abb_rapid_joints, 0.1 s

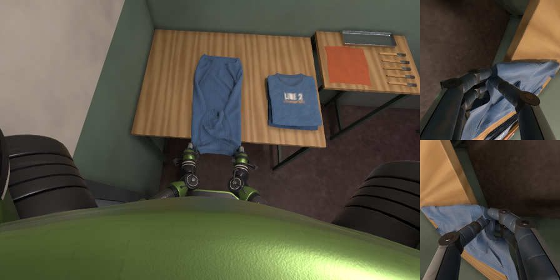R joints -47 -23 80 -99 -53 -48, 377 -117 29, 61 4 -79, -77 24 -59, 0, tips 0 -8 146, 12 5 148, -12 5 147. L joints -48 -22 80 -98 -54 -48, 380 109 28, 62 -4 -78, 77 24 59, 0, tips 0 8 146, 12 -6 147, -12 -5 148. Torso joints 798. Base. Camera 86 4 977, 35 3 -94, 7 -100 0
T_ROB_R: MoveAbsJ [-46.9,-23.3,80.5,-98.6,-53.1,-48.1], vmax, fine, tool0;
T_ROB_R: g_MoveTo 0.0;
T_ROB_R: Set_thumb [0.0,-8.5,145.5];
T_ROB_R: Set_index [11.5,4.6,147.6];
T_ROB_R: Set_middle [-11.5,5.1,146.8];
T_ROB_L: MoveAbsJ [-48.3,-22.3,79.6,-98.0,-54.3,-48.0], vmax, fine, tool0;
T_ROB_L: g_MoveTo 0.0;
T_ROB_L: Set_thumb [0.0,7.8,146.3];
T_ROB_L: Set_index [11.5,-6.0,147.0];
T_ROB_L: Set_middle [-11.5,-5.2,147.7];
Set_torso [797.7];
Set_base [0.0,0.0,0.0];

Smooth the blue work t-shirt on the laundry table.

T_ROB_R: MoveAbsJ [-46.5,-22.8,79.5,-99.2,-52.8,-47.4], vmax, fine, tool0;
T_ROB_R: g_MoveTo 0.4;
T_ROB_R: Set_thumb [0.0,18.6,129.3];
T_ROB_R: Set_index [11.5,-18.2,135.0];
T_ROB_R: Set_middle [-11.5,-15.9,135.5];
T_ROB_L: MoveAbsJ [-48.1,-21.8,78.4,-98.6,-54.3,-47.1], vmax, fine, tool0;
T_ROB_L: Set_thumb [0.0,-20.9,128.5];
T_ROB_L: Set_index [11.5,15.5,135.5];
T_ROB_L: Set_middle [-11.5,17.6,135.0];
